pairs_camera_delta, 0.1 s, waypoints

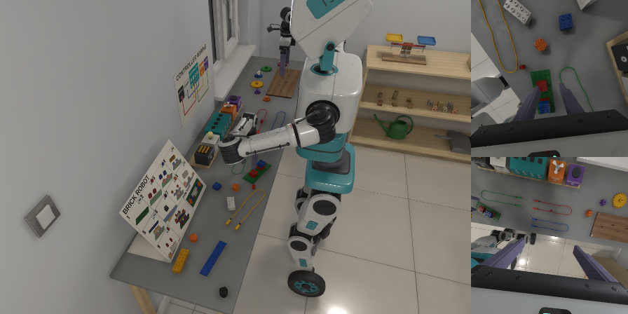R 251 -462 1700, 3 74 67, 27 -65 71, 128. L 65 32 1598, 3 74 67, -79 -40 47, 52. Base. Camera 1897, -3 -74 -67

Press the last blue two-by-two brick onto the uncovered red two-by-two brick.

R: position x=+0 y=+1 z=+0 | L: position x=-44 y=+17 z=-17 rotation rx=+0.0 ry=+1.0 rz=+0.7 | base forward=-1 left=+0 turn_left=+0.0
